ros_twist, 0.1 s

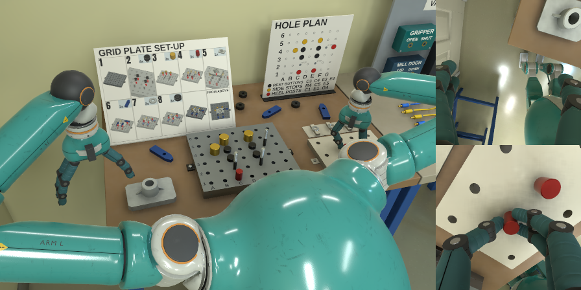R 293 -437 40, -1 0 -100, -86 -50 1, 10, tips 0 -14 145, 12 12 146, -12 15 147. L 339 298 189, 0 1 -100, 0 -100 -1, 126, tips 0 75 145, 12 -74 147, -12 -74 147. Base. Camera -269 360 787, 65 -39 -65, -49 -87 3

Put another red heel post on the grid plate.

right_twist: {linear: {x: 0.001, y: 0.000, z: 0.030}, angular: {x: 0.00, y: 0.00, z: 0.00}}
right_gripper: {position: 0.000}
right_thumb: {thumb_x: 0.000, thumb_y: 0.000, thumb_z: 0.000}
right_index: {index_x: 0.000, index_y: 0.000, index_z: 0.000}
right_middle: {middle_x: 0.000, middle_y: 0.000, middle_z: 0.000}
left_twist: {linear: {x: 0.000, y: 0.000, z: 0.000}, angular: {x: 0.00, y: 0.00, z: 0.00}}
left_gripper: {position: 0.126}
left_thumb: {thumb_x: 0.000, thumb_y: 0.000, thumb_z: 0.000}
left_index: {index_x: 0.000, index_y: 0.000, index_z: 0.000}
left_middle: {middle_x: 0.000, middle_y: 0.000, middle_z: 0.000}
cmd_vel: {linear: {x: 0.000, y: 0.000}, angular: {z: 0.00}}
